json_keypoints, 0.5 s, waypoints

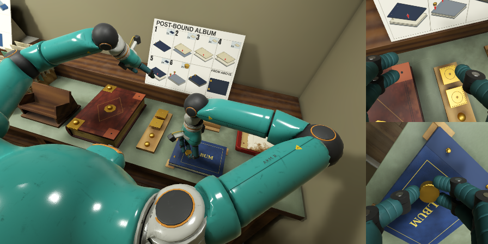R 358 -189 79, 0 1 -100, 74 67 1, 15, tips 0 -16 145, 12 15 146, -12 17 146. L 561 70 243, 59 -18 -79, -30 -95 0, 66, tips 0 42 145, 12 -41 147, -12 -41 146. Base. Camera -59 -245 676, 68 14 -72, 28 -96 7
{"right": {"points": [358.1, -189.4, 198.6, 345.2, -200.6, 78.5, 371.4, -176.7, 78.7], "thumb": [0.0, -16.4, 145.0], "index": [11.5, 14.8, 146.0], "middle": [-11.5, 17.5, 146.3]}, "left": {"points": [489.9, 92.1, 337.5, 547.9, 29.4, 243.0, 573.5, 111.0, 243.2], "thumb": [0.0, 41.9, 145.2], "index": [11.5, -40.7, 146.7], "middle": [-11.5, -40.7, 146.4]}, "base": [0.0, 0.0, 0.000]}

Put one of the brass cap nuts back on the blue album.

{"right": {"points": [361.5, -141.2, 200.7, 358.3, -149.8, 80.6, 365.4, -130.6, 80.8], "thumb": [0.0, -10.4, 143.0], "index": [11.5, 10.8, 145.0], "middle": [-11.5, 10.5, 144.3]}, "left": {"points": [489.8, 92.7, 337.4, 547.6, 29.5, 242.9, 573.5, 111.7, 243.1], "thumb": [0.0, 42.2, 145.2], "index": [11.5, -41.1, 146.7], "middle": [-11.5, -41.1, 146.4]}, "base": [-0.1, 0.0, 0.000]}
